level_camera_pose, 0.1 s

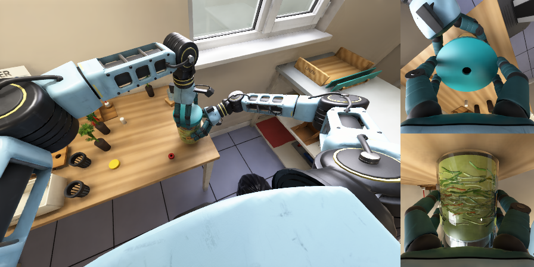R -39 486 352, -88 38 -30, 32 -1 -95, 94, tips 19 -54 131, 19 56 131, -19 58 131, -19 -56 131. L -49 390 347, 0 100 0, -22 0 -98, 100, tips 19 58 132, 19 -58 132, -19 -59 132, -19 57 132. Base. Camera 557, 0 84 54, 100 0 0
R490621338412538470532499405094t500500500i500500500m500500500r500500500 L488598337500600500478500402100t500500500i500500500m500500500r500500500 B500500500

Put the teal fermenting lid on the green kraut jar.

R490621338413538470532499405079t500528500i500458499m500455499r500542499 L488598337500600500448500414085t498471502i504543500m504544500r504459500
